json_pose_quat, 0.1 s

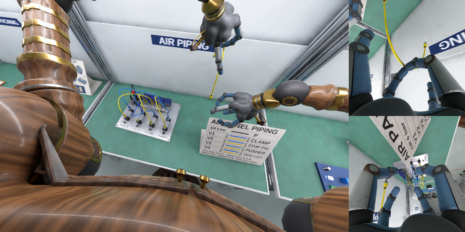R 482 -133 345, 15 52 -84, -44 80 42, 69, tips 0 -44 179, 44 0 179, 0 45 179, -44 0 179. L 675 -65 573, 49 -40 -78, 13 91 -39, 0, tips 0 8 163, 116 0 177, -1 -9 163, -115 0 177. Base. Camera 104 12 872, 49 13 -86, 25 -97 0
{"right": {"position": [0.482, -0.133, 0.345], "rotation": [0.132, -0.200, 0.938, 0.249], "gripper": 0.069, "thumb": [0.000, -0.044, 0.179], "index": [0.044, 0.000, 0.179], "middle": [0.000, 0.045, 0.179], "ring": [-0.044, 0.000, 0.179]}, "left": {"position": [0.675, -0.065, 0.573], "rotation": [0.259, 0.010, 0.943, -0.209], "gripper": 0.000, "thumb": [0.000, 0.008, 0.163], "index": [0.116, 0.000, 0.177], "middle": [-0.001, -0.009, 0.163], "ring": [-0.115, 0.000, 0.177]}, "base": [0.000, 0.000, 0.000]}

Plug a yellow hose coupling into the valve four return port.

{"right": {"position": [0.481, -0.134, 0.345], "ring": [-0.045, 0.000, 0.179]}, "left": {"position": [0.675, -0.066, 0.574], "thumb": [0.000, -0.010, 0.147], "middle": [0.000, 0.018, 0.138], "ring": [-0.115, 0.000, 0.178]}, "base": [-0.013, 0.021, 0.057]}
